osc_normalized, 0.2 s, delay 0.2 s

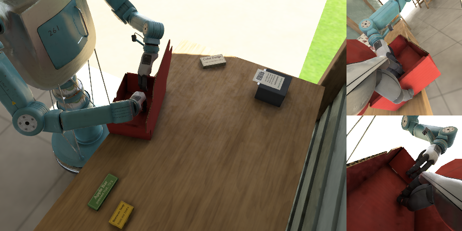R 452 -34 796, 6 20 -98, -17 97 19, 0, tips 13 46 122, 21 45 123, 6 50 125. L 409 78 823, 2 -6 -100, -24 97 -7, 30, tips 15 -27 123, 21 -72 125, 4 -73 125. Base. Camera 857 -576 1689, -26 52 -81, 90 43 0

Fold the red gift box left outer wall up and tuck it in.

[0.000, 0.000, 0.000, 0.000, 0.000, 0.000, 1.00, 0.000, 0.000, 0.000, 0.000, 0.000, 0.000, 0.000, 0.000, 0.000, -0.004, 0.010, -0.014, 0.014, 0.003, 0.001, 0.87, -0.004, -0.016, -0.008, 0.001, 0.019, 0.002, 0.000, 0.011, -0.001, 0.000, 0.000, 0.000]
